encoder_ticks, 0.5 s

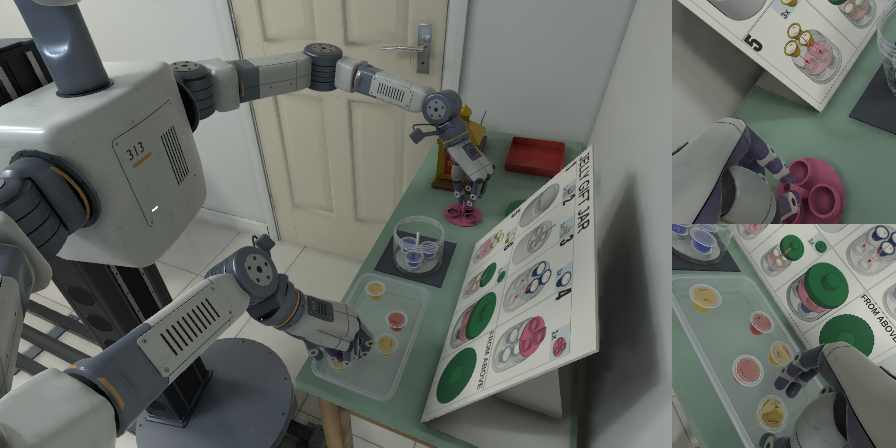R joints 95 55 -115 135 -142 61 -100, 444 -146 48, 2 1 -100, 95 30 2, 43, tips 15 18 124, 23 76 125, 6 76 125, -10 40 66, -22 39 59. L joints 81 54 -91 77 99 -45 -21, 652 300 41, 0 0 -100, -78 63 0, 0, tips 15 -36 124, 16 -54 125, 7 -44 65, -9 -40 58, -21 -41 53. Torso joints 605. Base. Camera 567 -510 602, -22 76 -61, 97 22 -8
3134,2670,739,3584,432,2742,911,43,15,18,124,23,76,125,6,76,125,-10,40,66,-22,39,59,2967,2659,1014,2928,3174,1531,1812,0,15,-36,124,16,-54,125,7,-44,65,-9,-40,58,-21,-41,53,605,0,0,2048

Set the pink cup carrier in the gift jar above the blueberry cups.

3134,2670,739,3585,431,2742,911,43,15,17,124,23,75,125,6,76,125,-10,41,66,-22,39,59,3003,2670,1026,2952,3164,1489,1847,0,17,-50,119,19,-41,121,7,-45,63,-10,-43,56,-21,-42,51,605,0,0,2048
